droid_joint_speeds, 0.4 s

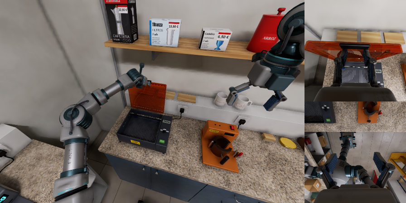R joints 160 24 -128 66 -34 115 -147, 401 -212 1489, 0 0 -100, 0 -100 0, 96. L joints 115 32 -101 68 -100 59 -141, 744 226 1298, 76 -4 -65, -5 -100 0, 44. Torso joints 427. Base. Camera 77 20 1738, 73 17 -66, 23 -97 0

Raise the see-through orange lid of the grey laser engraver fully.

[-0.01, -0.01, 0.00, -0.01, 0.00, 0.00, -0.01, 0.00, -0.08, -0.15, 0.02, -0.32, 0.03, -0.07, -0.16, 0.54, 0.000, 0.000, 0.000, 0.000]
